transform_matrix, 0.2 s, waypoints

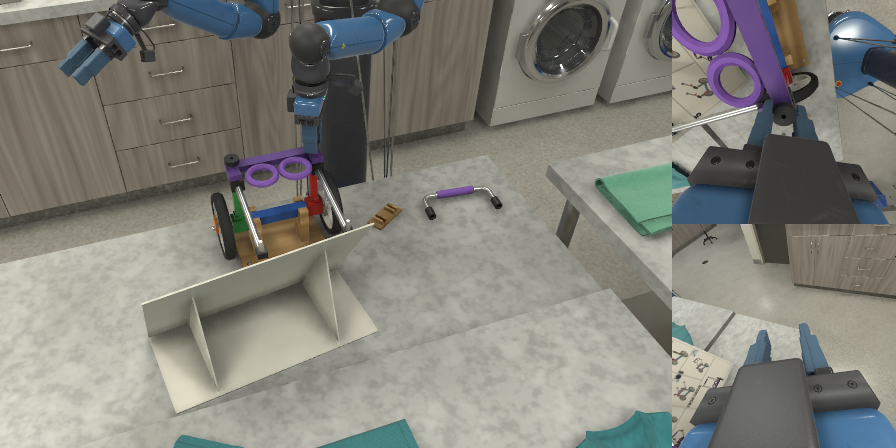R 412 -580 415, 61 -67 -42, -74 -67 0, 40. L 470 -128 261, 0 0 -100, -96 27 0, 29. Base. Camera 1582 -189 1062, -73 7 -68, 10 100 0
right matrix: 0.285 -0.743 0.606 0.412 -0.315 -0.669 -0.673 -0.580 0.905 0.001 -0.424 0.415; gripper: 0.040
left matrix: -0.268 -0.964 0.002 0.470 -0.964 0.268 0.002 -0.128 -0.002 -0.001 -1.000 0.261; gripper: 0.029
base: 0.000 0.000 0.000

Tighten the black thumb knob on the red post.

right matrix: 0.285 -0.743 0.606 0.412 -0.315 -0.669 -0.673 -0.581 0.905 0.001 -0.425 0.415
left matrix: -0.351 -0.937 0.002 0.471 -0.937 0.351 0.002 -0.128 -0.002 -0.001 -1.000 0.261; gripper: 0.025
